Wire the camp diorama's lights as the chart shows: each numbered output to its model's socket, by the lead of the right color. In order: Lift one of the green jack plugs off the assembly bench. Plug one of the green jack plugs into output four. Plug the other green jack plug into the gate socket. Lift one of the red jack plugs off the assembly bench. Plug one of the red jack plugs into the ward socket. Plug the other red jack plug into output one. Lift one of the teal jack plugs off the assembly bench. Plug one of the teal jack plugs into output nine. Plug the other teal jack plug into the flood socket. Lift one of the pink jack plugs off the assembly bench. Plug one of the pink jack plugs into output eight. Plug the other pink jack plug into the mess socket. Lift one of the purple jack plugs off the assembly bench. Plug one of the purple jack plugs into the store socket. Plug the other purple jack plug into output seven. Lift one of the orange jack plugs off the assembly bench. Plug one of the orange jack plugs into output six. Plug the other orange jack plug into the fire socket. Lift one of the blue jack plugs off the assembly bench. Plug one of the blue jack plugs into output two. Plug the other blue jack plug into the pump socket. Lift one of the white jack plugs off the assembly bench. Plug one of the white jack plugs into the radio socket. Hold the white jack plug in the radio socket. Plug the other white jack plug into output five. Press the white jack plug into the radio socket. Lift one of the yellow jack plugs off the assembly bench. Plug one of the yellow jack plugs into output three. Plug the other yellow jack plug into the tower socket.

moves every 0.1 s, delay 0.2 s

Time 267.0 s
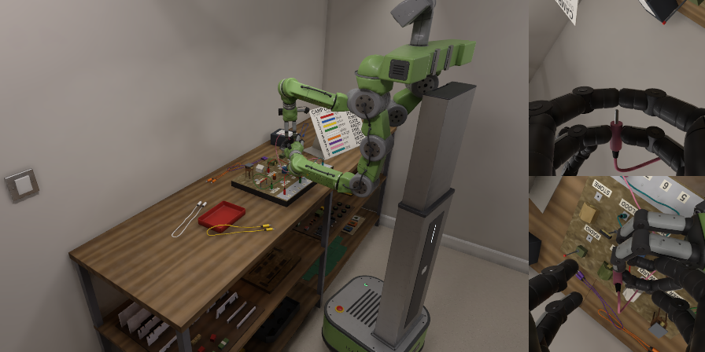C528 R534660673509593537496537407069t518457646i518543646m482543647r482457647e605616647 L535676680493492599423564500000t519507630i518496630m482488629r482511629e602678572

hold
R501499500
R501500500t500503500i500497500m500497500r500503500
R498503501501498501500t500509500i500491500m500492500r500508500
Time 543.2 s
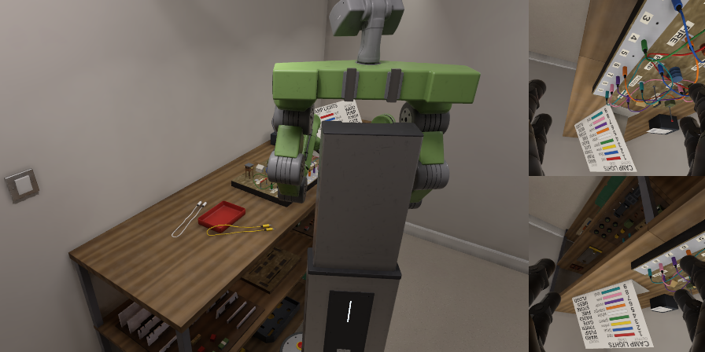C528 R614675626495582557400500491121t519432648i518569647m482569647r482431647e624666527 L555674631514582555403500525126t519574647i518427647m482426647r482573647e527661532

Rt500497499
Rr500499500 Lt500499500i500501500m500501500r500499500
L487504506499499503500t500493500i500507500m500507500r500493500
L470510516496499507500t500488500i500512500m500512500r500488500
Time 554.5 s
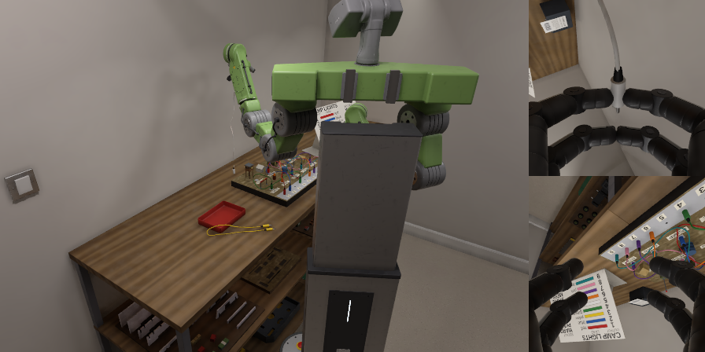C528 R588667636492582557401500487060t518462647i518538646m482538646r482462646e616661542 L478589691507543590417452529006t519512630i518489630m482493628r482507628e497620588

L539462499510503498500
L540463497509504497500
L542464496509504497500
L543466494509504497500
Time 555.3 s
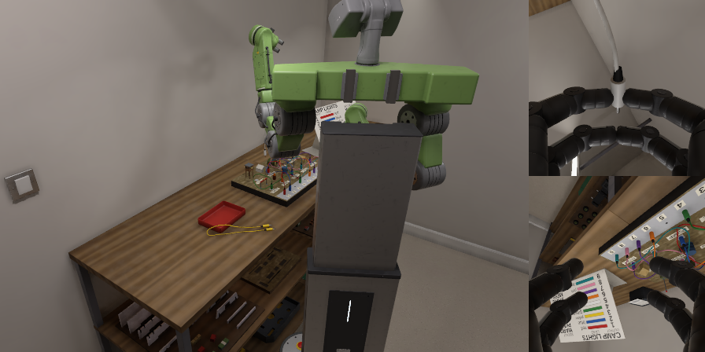C528 R588667636492582557401500487060t518462647i518538646m482538646r482462646e616661542 L512557691519517597416451525006t519512630i518489630m482493628r482507628e510614593

L549479485507506495500
L549483483506506495500
L550488482505507495500
L550492480505508495500
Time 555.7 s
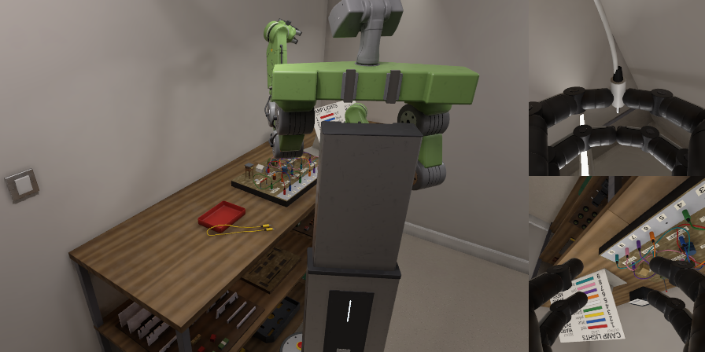C528 R588667636492582557401500487060t518462647i518538646m482538646r482462646e616661542 L533547686528505596415454527006t519512630i518489630m482493628r482507628e519614594

L550494478504507495500
L549499477503507496500
L548502475502508496500
L547505474502508496500
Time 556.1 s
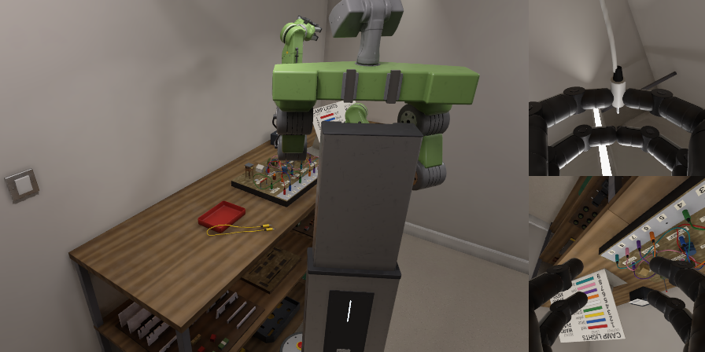C528 R588667636492582557401500487060t518462647i518538646m482538646r482462646e616661542 L554543678537496593415458532006t519512630i518489630m482493628r482507628e530617592

L545509473501508497500t500496498m500502499
L544513471500508498500m500501500
L542515470499507498500m500502499
L541518469498507498500
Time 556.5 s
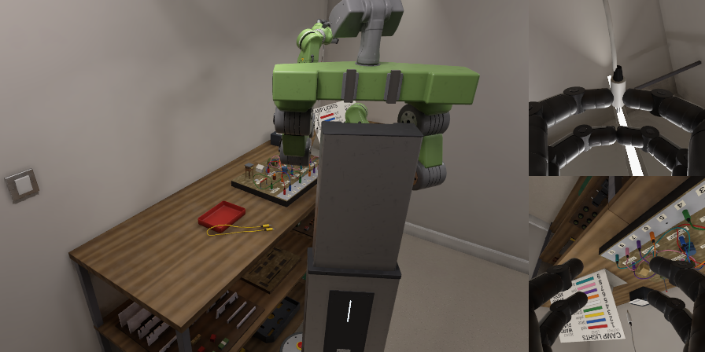C528 R588667636492582557401500487060t518462647i518538646m482538646r482462646e616661542 L575545668547491588417462540006t519512630i518489630m482493628r482507628e540623587

L537519471498507499500m500501499
L523512481499505499500i500508496m500502499
Li500507497m500501500
hold
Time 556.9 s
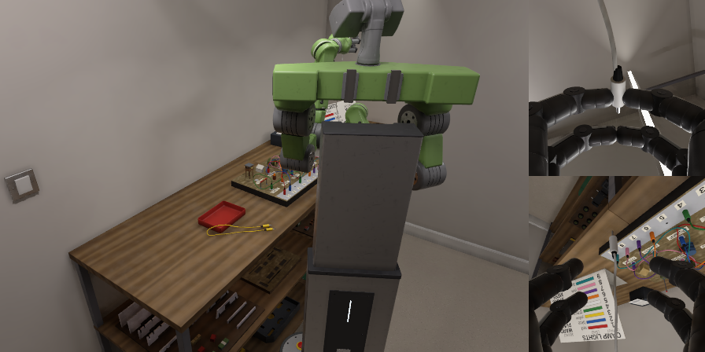C528 R588667636492582557401500487060t518462647i518538646m482538646r482462646e616661542 L593553655555491583420465549006t519512630i518489630m482493628r482507628e548631579

Li500507496
hold
hold
L500499497
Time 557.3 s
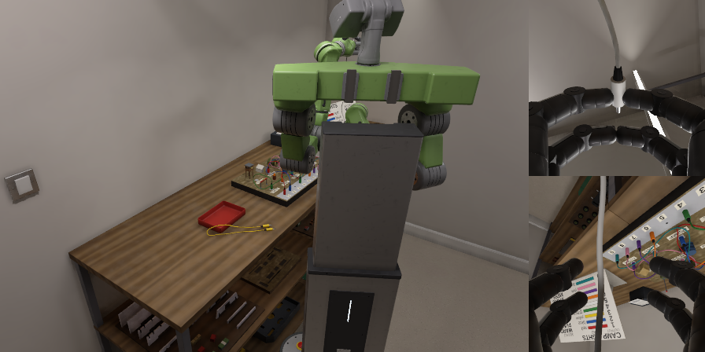C528 R588667636492582557401500487060t518462647i518538646m482538646r482462646e616661542 L595554654556491582421466551006t519512630i518489630m482493629r482507628e549632578

R501498498
hold
L499499498
hold
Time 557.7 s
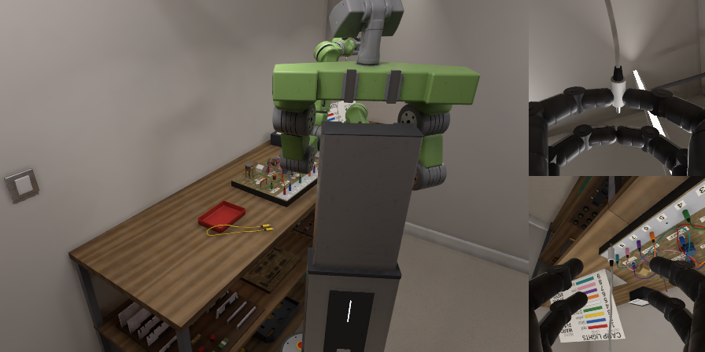C528 R588667636492582557401500487060t518462647i518538646m482538646r482462646e616661542 L595554654556491582421466551006t519512630i518489630m482493629r482507628e548632578

hold
hold
B501499502
B503495510
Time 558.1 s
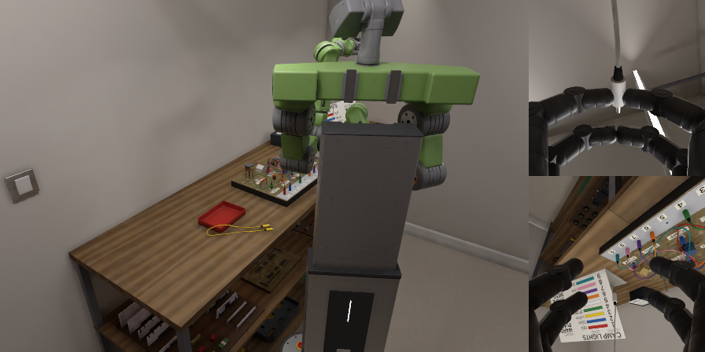C528 R588667636492582557401500487060t518462647i518538646m482538646r482462646e616661542 L594554653556491582421466551006t519512630i518489630m482493629r482507628e548632578

B506489521
B509483532
L504501501 B512479542
B514475552
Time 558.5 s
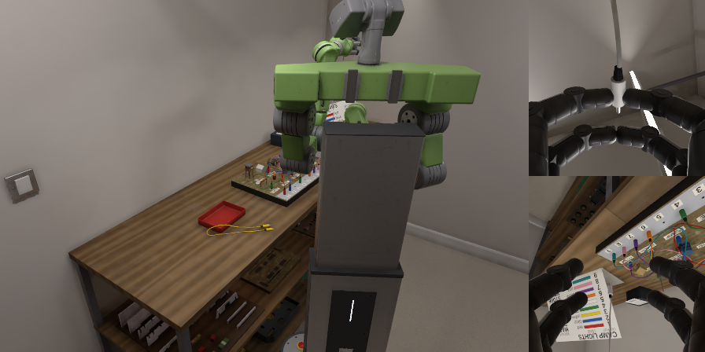C528 R586667637491582557401500484060t518462647i518538646m482538646r482462646e617661545 L591554655554491584419466548006t519512630i518489630m482493629r482507628e548632578

B517470560
B520467567
B521465572
B522463576
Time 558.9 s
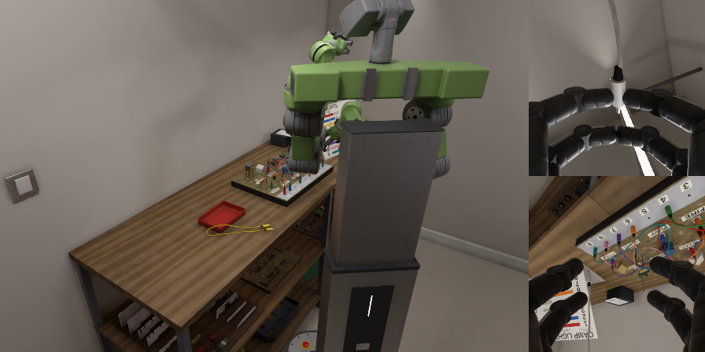C528 R579667642484582555404500472060t518462647i518538646m482538646r482462646e622661556 L582554661543491590414466538006t519512630i518489630m482493629r482507628e549632579

R500500499 B523461579
B524461580
B524462579
B523463577
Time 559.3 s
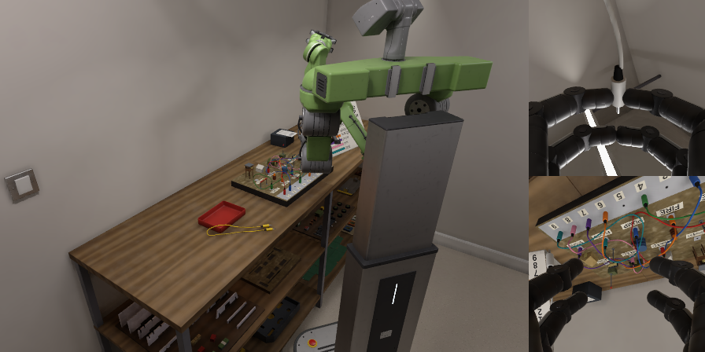C528 R563667649470582549414500449060t518462647i518538646m482538646r482462646e625661574 L561554668519491598407466515006t519512630i518489630m482493629r482507628e549632581

B521464573
B519467567
B517470560
B515475552
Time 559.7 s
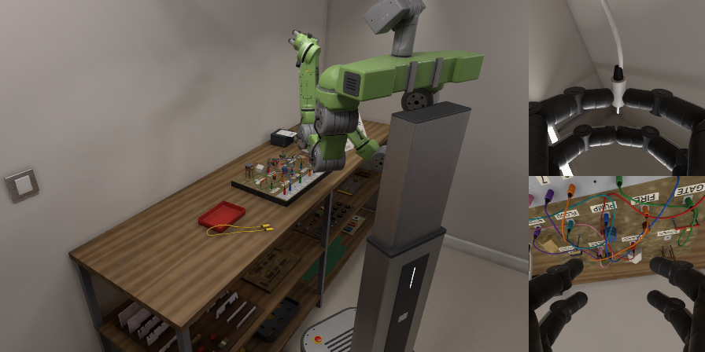C528 R546667652460582541428500430060t518462647i518538646m482538646r482462646e624661594 L541554671496491600406466494006t519512630i518489630m482493629r482507628e549632582

B512479543
B509484532
B506489522
B503495511
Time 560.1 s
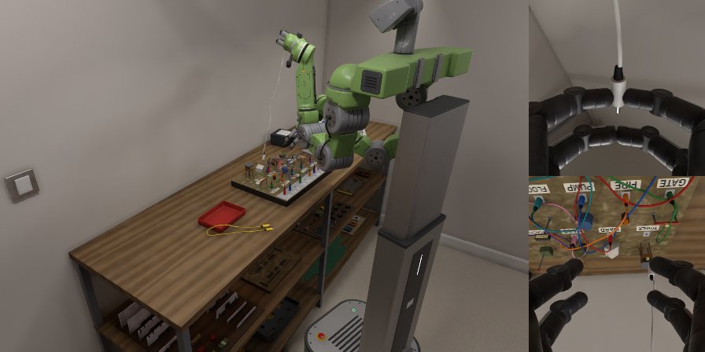C528 R535667652454582534440500420060t518462647i518538646m482538646r482462646e621661606 L527554669481491598408466479006t519512630i518489630m482493629r482507628e548632583

hold
hold
hold
hold
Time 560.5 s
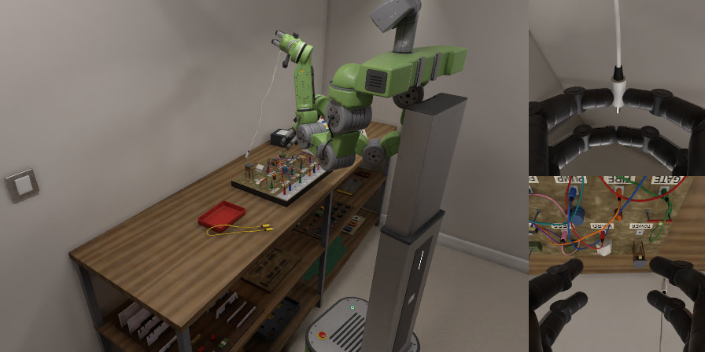C528 R532667652452582532444500417060t518462647i518538646m482538646r482462646e620661610 L523554668476491597409466475006t519512630i518489630m482493629r482507628e548632583

hold
hold
hold
hold
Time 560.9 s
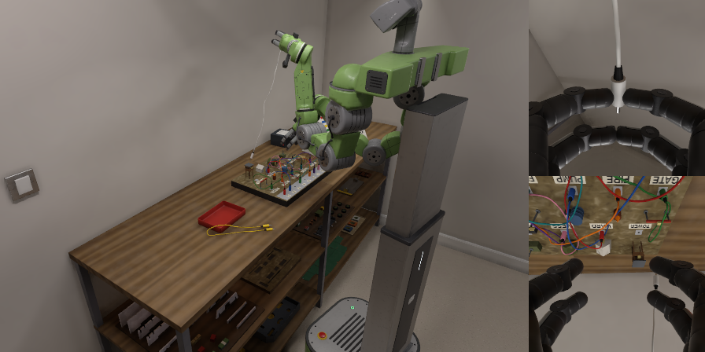C528 R532667651452582532444500417060t518462647i518538646m482538646r482462646e620661610 L522554668476491597409466475006t519512630i518489630m482493629r482507628e548632583

hold
hold
hold
hold
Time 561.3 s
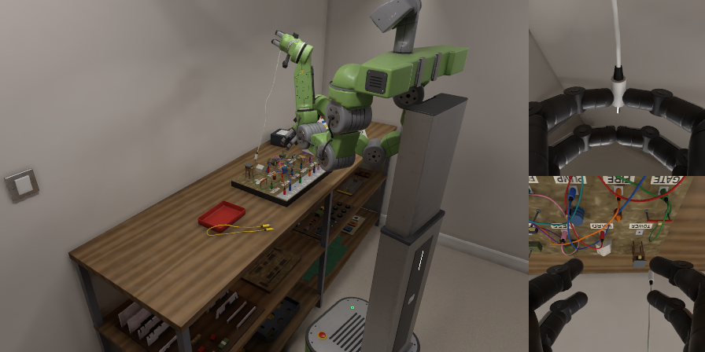C528 R532667651452582532444500417060t518462647i518538646m482538646r482462646e620661610 L523554668476491597409466475006t519512630i518489630m482493629r482507628e548632583

hold
hold
hold
hold
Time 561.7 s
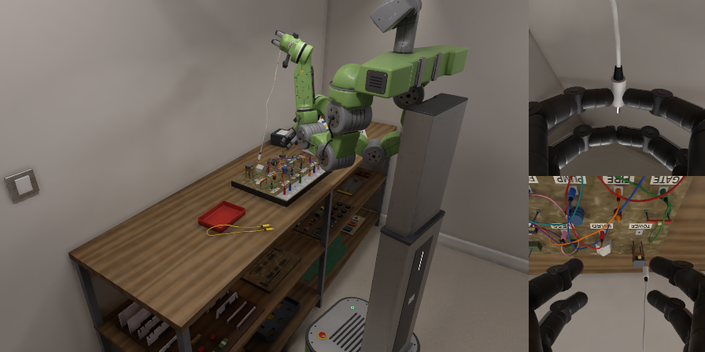C528 R532667651452582532444500417060t518462647i518538646m482538646r482462646e620661610 L523554668476491597409466475006t519512630i518489630m482493629r482507628e548632583

hold
hold
hold
hold
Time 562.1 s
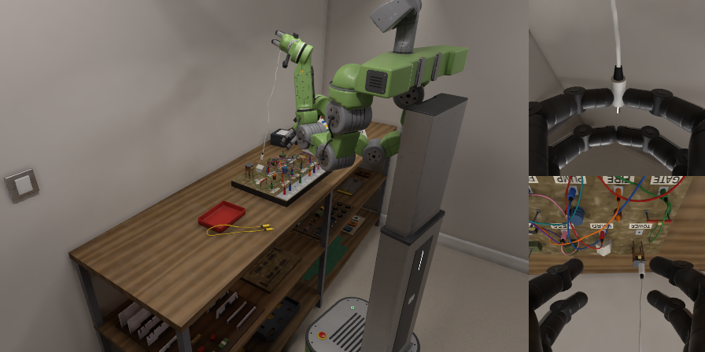C528 R532667651452582532444500417060t518462647i518538646m482538646r482462646e620661610 L523554668476491597409466475006t519512630i518489630m482493629r482507628e548632583

hold
hold
hold
hold
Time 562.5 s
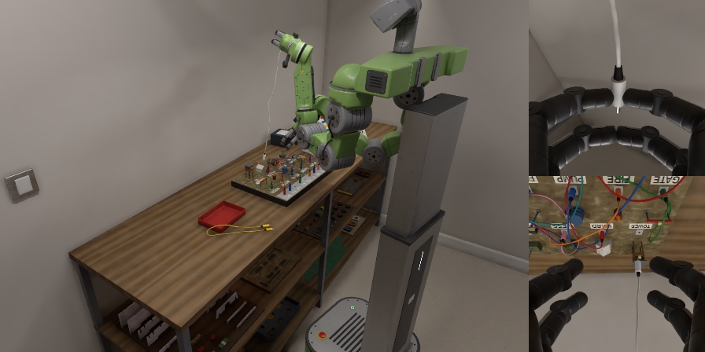C528 R532667651452582532444500417060t518462647i518538646m482538646r482462646e620661610 L523554668476491597409466475006t519512630i518489630m482493629r482507628e548632583

hold
hold
hold
hold
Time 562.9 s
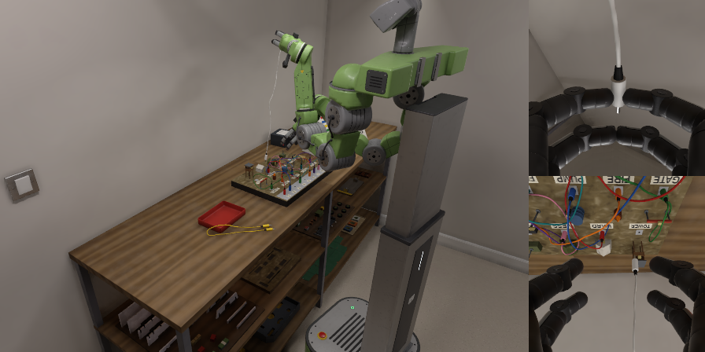C528 R532667651452582532444500417060t518462647i518538646m482538646r482462646e620661610 L523554668476491597409466475006t519512630i518489630m482493629r482507628e548632583

hold
hold
hold
hold
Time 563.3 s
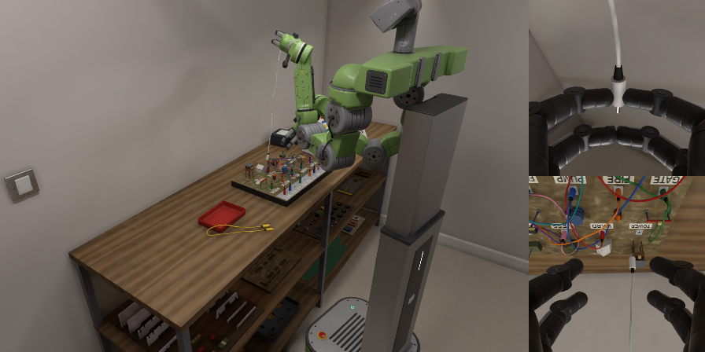C528 R532667651452582532444500417060t518462647i518538646m482538646r482462646e620661610 L523554668476491597409466475006t519512630i518489630m482493629r482507628e548632583

hold
hold
hold
hold
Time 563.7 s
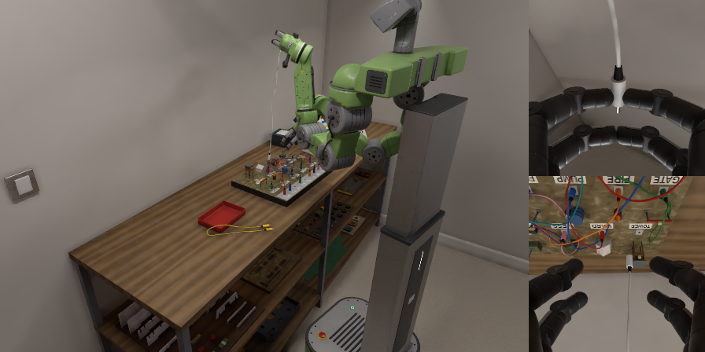C528 R532667651452582532444500417060t518462647i518538646m482538646r482462646e620661610 L523554668476491597409466475006t519512630i518489630m482493629r482507628e548632583

Lt500496499
hold
hold
hold
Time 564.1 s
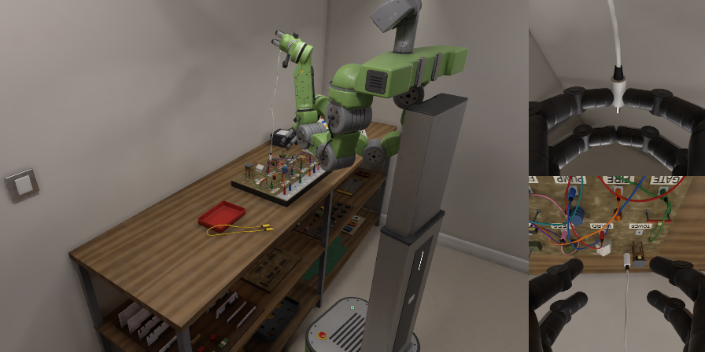C528 R532667651452582532444500417060t518462647i518538646m482538646r482462646e620661610 L523554668476491597409466475006t519512631i518489630m482493629r482507628e548632583

hold
hold
hold
hold
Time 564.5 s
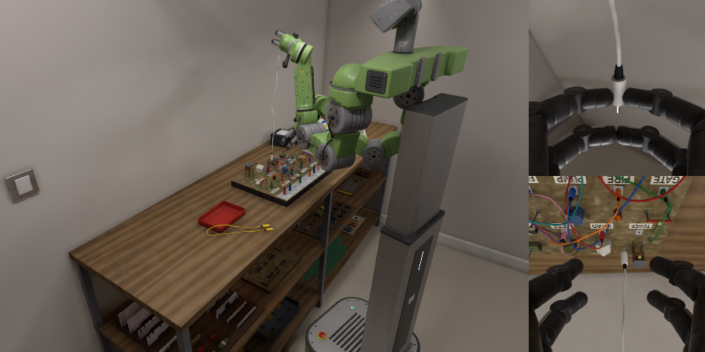C528 R532667651452582532444500417060t518462647i518538646m482538646r482462646e620661610 L523554668476491597409466475006t519512631i518489630m482493629r482507628e548632583

hold
hold
hold
hold
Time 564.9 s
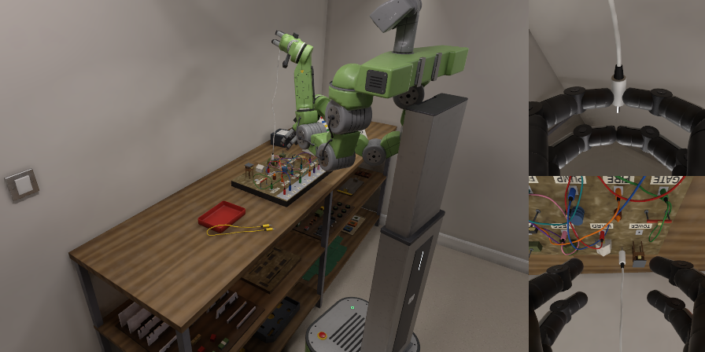C528 R532667651452582532444500417060t518462647i518538646m482538646r482462646e620661610 L523554668476491597409466475006t519512631i518489630m482493629r482507628e548632583

hold
hold
hold
hold
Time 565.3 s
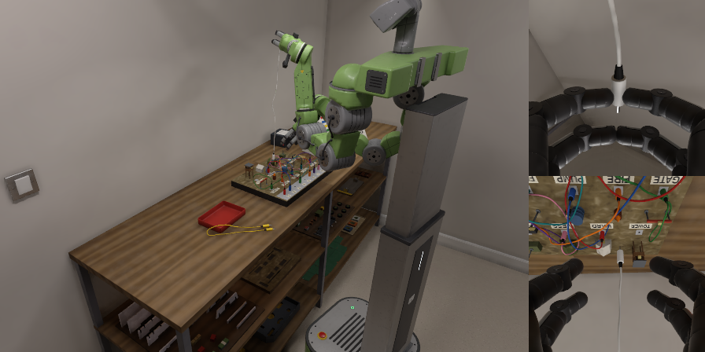C528 R532667651452582532444500417060t518462647i518538646m482538646r482462646e620661610 L523554668476491597409466475006t519512631i518489630m482493629r482507628e548632583

hold
hold
hold
hold
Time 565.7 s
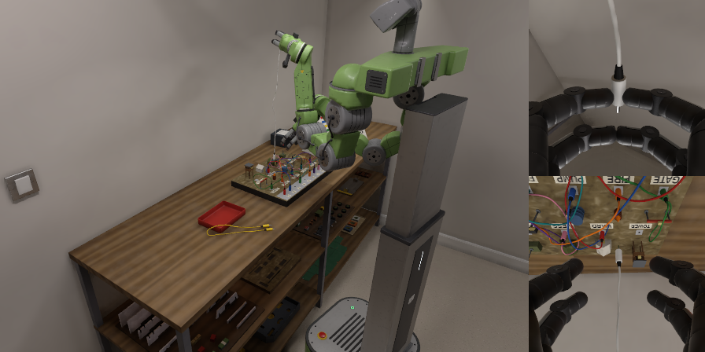C528 R532667651452582532444500417060t518462647i518538646m482538646r482462646e620661610 L523554668476491597409466475006t519512631i518489630m482493629r482507628e548632583

hold
hold
hold
hold
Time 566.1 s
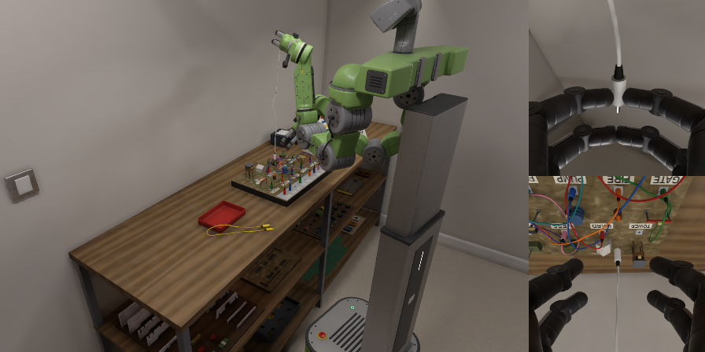C528 R532667651452582532444500417060t518462647i518538646m482538646r482462646e620661610 L523554668476491597409466475006t519512631i518489630m482493629r482507628e548632583

hold
hold
hold
hold
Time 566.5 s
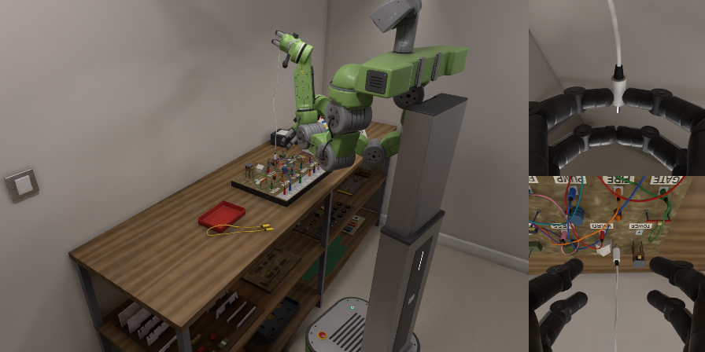C528 R532667651452582532444500417060t518462647i518538646m482538646r482462646e620661610 L523554668476491597409466475006t519512631i518489630m482493629r482507628e548632583

hold
hold
R493507504501500501500t500505500i500495500m500495500r500505500
R486514510502500502500t500511500i500489500m500489500r500511500
R482517513503500503500t500512500i500488500m500488500r500512500
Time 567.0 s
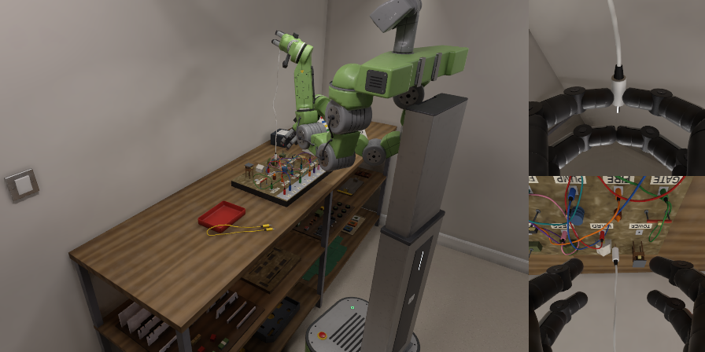C528 R531667651452582532444500417060t518462647i518538646m482538646r482462646e620661610 L523554668476491597409466475006t519512631i518489630m482493629r482507628e548632583

R482516513503500503500t500512500i500488500m500488500r500512500
R482517512503500503500t500503499i500496499m500496499r500505499
R482517512503500503500t500508497i500489497m500489497r500511497
R483517512503500503500t500502500i500497500m500497500r500503500
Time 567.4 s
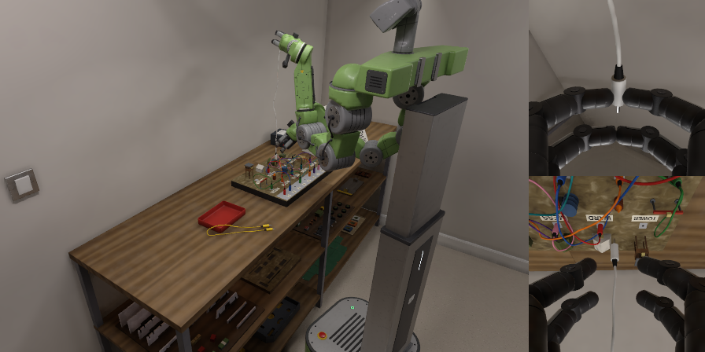C528 R523675657450579535444501417033t518476647i518525647m482525646r482475647e618663611 L522554668476491597409466475006t519512631i518489630m482493629r482507628e548632583

R484515511503500503500t500505499i500494499m500494499r500506499
R490509506t500498502i500502502m500502502r500498502
Rt500499501
R501500499t500498501
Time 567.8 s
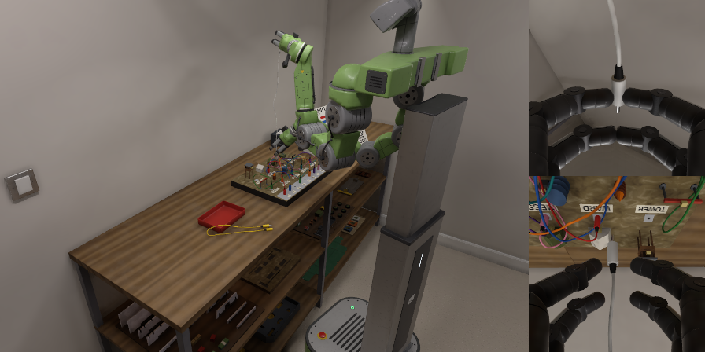C528 R516682662447576538444502417024t518480646i518520645m482520645r482480645e615665612 L523554668476491597409466475006t519512631i518489630m482493629r482507628e548632583

hold
Lt500496497i501506496
hold
hold
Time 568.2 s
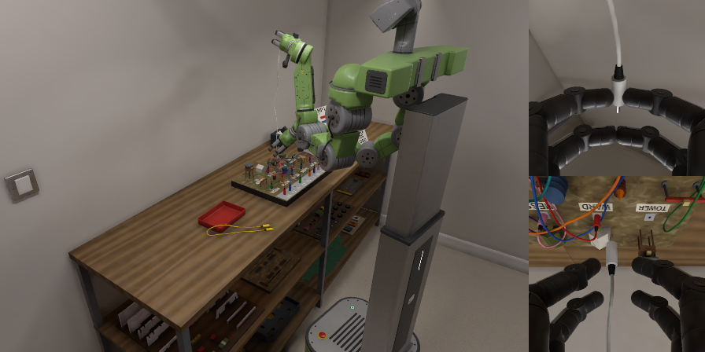C528 R516682662447576538444502417027t518478647i518522647m482522647r482478647e615665612 L523554668476491597409466475006t519512631i518489630m482493629r482507628e548632583

R499499499
hold
hold
hold
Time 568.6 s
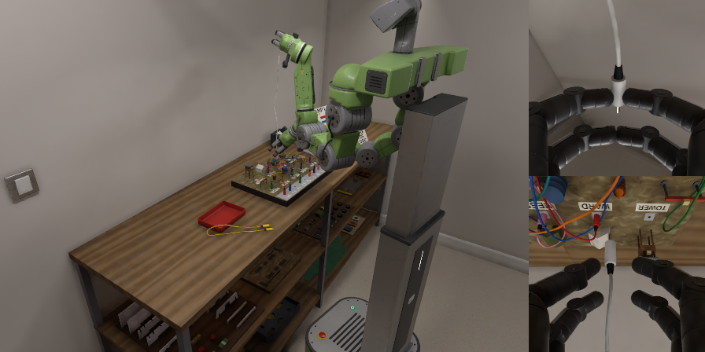C528 R515682662447576538444502417028t518478647i518522647m482522647r482478647e615665612 L522554668476491597409466475006t519512631i518489630m482493629r482507628e548632583

R500500504
R499500508
R499500506
hold
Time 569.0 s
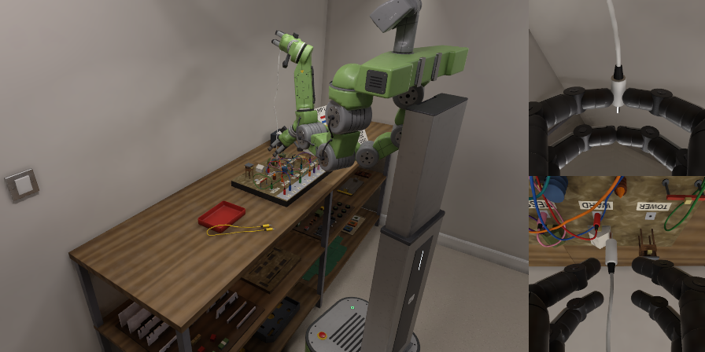C528 R515682663447576538444502417028t518478647i518522647m482522647r482478647e614665613 L523554668476491597409466475006t519512631i518489630m482493629r482507628e548632583

hold
Li501506496
Rt500503500i500497500m500497500r500503500 Li501506497
Rt500505500i500494500m500495500r500506500
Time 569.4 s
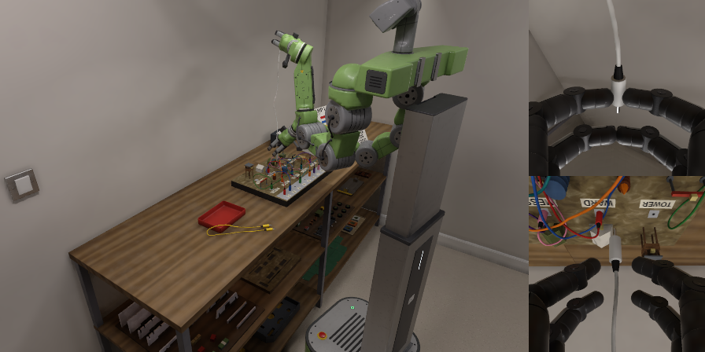C528 R514683665447576538444502417028t518478647i518522647m482522647r482478647e614665613 L522554668476491597409466475006t519512631i518489630m482493629r482507628e548632583

R501498498t500505500m500495500
Rt500505500i500494500m500494500r500506500
Rt500505500i500494500m500494500r500506500 Li501507496
Rt500505500i500494500m500494500r500506500 Li501507496
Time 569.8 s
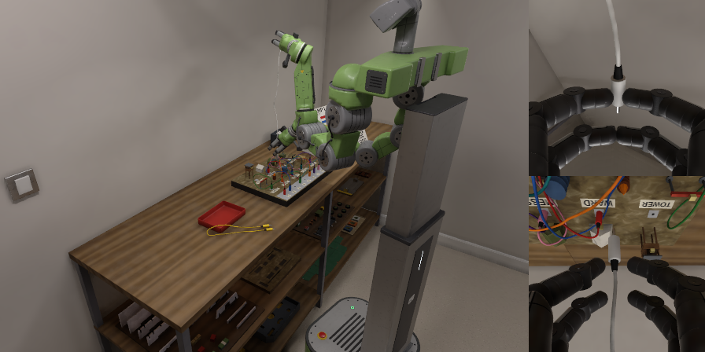C528 R515682664447576538444502417018t518483647i518517647m482518647r482483647e614665613 L523554668476491597409466475006t519511631i518489630m482493629r482507628e548632583

Rt500505500i500494500m500494500r500506500 Li501507496
Rt500505500i500494500m500494500r500506500 Li501507496
Rt500505500i500494500m500494500r500506500 Li501507496
Rt500501500i500499500m500494500r500505500 Li501507497
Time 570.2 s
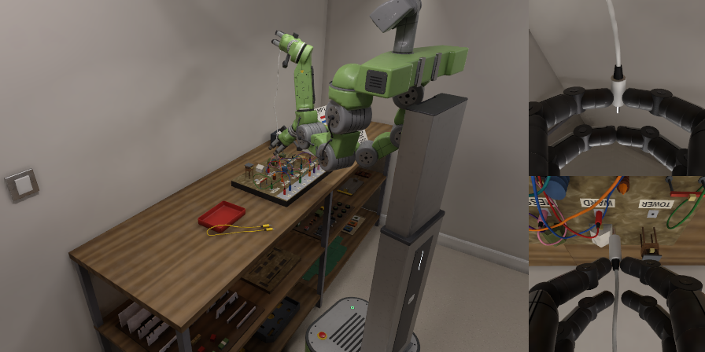C528 R515682664447576538444502417005t518489647i518510647m482511647r482490647e614665613 L522554668476491597409466475006t519512631i518489630m482493629r482507628e548632583

Rt500503498i500494497m500496498r500504498 Li501507497
Rt500507496i500489494m500492495r500509495 Li501507496
Rt500510495i500485492m500488492r500513492 Li501507496
Rt500510496m500488494 Li501506496
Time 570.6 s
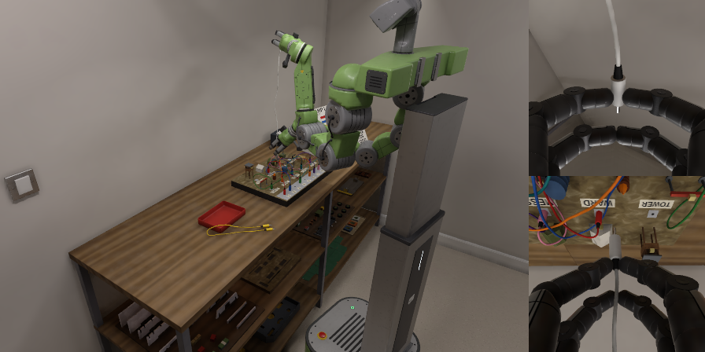C528 R515682664447576538444502417003t518490647i518509647m482507647r482494647e614665613 L523554668476491597409466475006t519512631i518489630m482493629r482507628e548632583

Rr500512494 Li501506496
Ri500486494m500502500r500498500 Li501506496
Li501506496
Rm500502500r500498500 Li501506496
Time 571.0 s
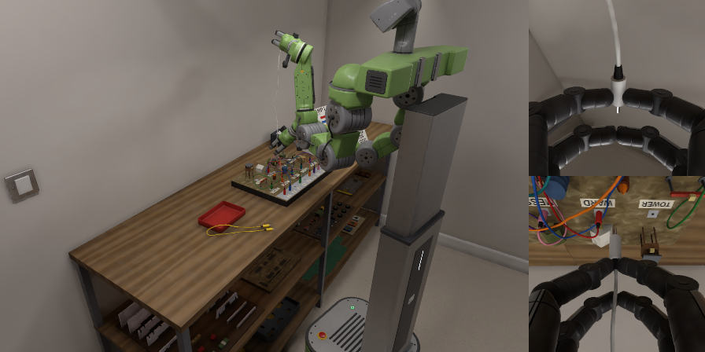C528 R515682664447576538444502417001t518490646i518508646m482506646r482495645e614665613 L523554668476491597409466475006t519512631i518489630m482493629r482507628e548632583

Rm500503500r500497500 Li501506496
Li501507497
Li501507497
Rm500503500r500497500 Li501507497
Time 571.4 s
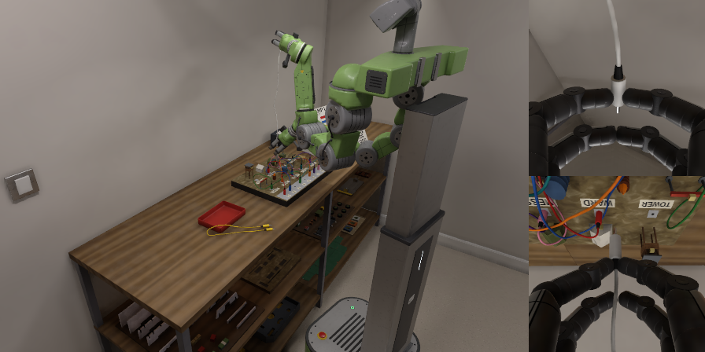C528 R515682664447576538444502417001t518491647i518508647m482509646r482492646e614665613 L523554668476491597409466475006t519512631i518489630m482493629r482507628e548632583

Li501507496
Li501506496
Li501506496
Li501506496
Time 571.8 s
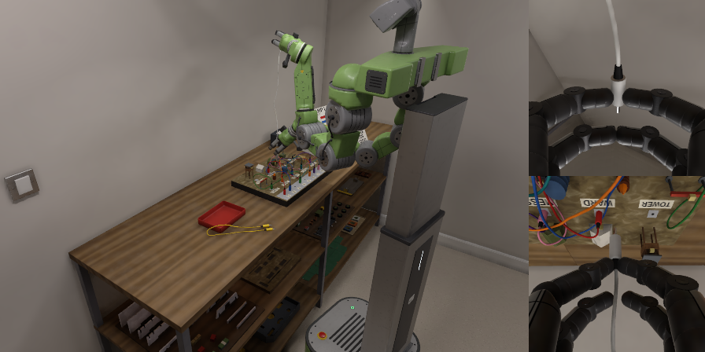C528 R515682664447576538444502417001t518491647i518508647m482512646r482489646e614665613 L523554668476491597409466475006t519512631i518489630m482493629r482507628e548632583

Li501507496
Li501507496
R501500501500500501500 L500502499500500498500i501507496
R500500509500501504500 L494514498499498490500i501506496
R500500518499502506500 L488526497498496481500i501506496
